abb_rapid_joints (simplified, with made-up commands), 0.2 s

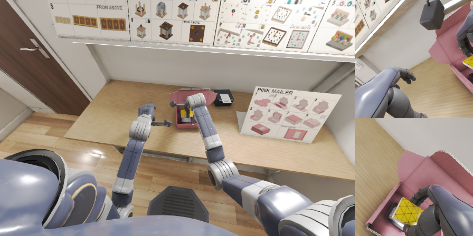R joints -25 36 0 72 -9 -72 15, 587 15 884, -1 0 -100, 98 18 -1, 46, tips 15 15 124, 24 76 125, 6 76 125, -10 42 56, -22 42 51. L joints 3 -3 -11 117 -21 -59 24, 492 200 936, 37 6 -93, -90 -23 -37, 79, tips 15 1 124, 24 -94 126, 6 -94 125, -10 -40 66, -22 -39 59. Torso joints 620. Base. Camera 106 11 1472, 59 8 -81, 14 -99 0
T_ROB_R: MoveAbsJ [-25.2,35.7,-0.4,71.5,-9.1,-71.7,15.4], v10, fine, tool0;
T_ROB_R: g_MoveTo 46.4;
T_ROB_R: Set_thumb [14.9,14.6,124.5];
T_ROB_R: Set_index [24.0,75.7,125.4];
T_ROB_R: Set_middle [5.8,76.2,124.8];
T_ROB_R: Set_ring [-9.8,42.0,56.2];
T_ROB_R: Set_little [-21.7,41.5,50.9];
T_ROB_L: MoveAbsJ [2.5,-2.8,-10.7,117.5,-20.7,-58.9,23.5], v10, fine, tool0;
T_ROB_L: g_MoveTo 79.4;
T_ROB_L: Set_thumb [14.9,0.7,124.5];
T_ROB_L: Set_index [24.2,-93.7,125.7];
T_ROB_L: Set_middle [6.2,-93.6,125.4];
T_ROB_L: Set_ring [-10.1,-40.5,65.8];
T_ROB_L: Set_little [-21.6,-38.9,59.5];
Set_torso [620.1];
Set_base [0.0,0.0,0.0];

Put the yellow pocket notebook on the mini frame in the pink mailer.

T_ROB_R: MoveAbsJ [-25.9,36.1,-0.6,69.8,-11.0,-70.5,18.2], v40, fine, tool0;
T_ROB_R: g_MoveTo 31.5;
T_ROB_R: Set_thumb [17.0,40.6,119.4];
T_ROB_R: Set_index [22.7,61.4,122.5];
T_ROB_R: Set_middle [5.4,64.0,121.4];
T_ROB_R: Set_ring [-9.9,42.5,56.1];
T_ROB_R: Set_little [-21.4,41.7,50.7];
T_ROB_L: MoveAbsJ [2.5,-2.8,-10.7,117.6,-20.7,-58.9,23.5], v10, fine, tool0;
T_ROB_L: g_MoveTo 79.6;
T_ROB_L: Set_thumb [15.0,0.2,124.5];
T_ROB_L: Set_index [24.2,-93.3,125.6];
T_ROB_L: Set_middle [6.1,-93.8,125.4];
T_ROB_L: Set_ring [-10.2,-40.6,65.4];
T_ROB_L: Set_little [-21.3,-38.9,59.5];
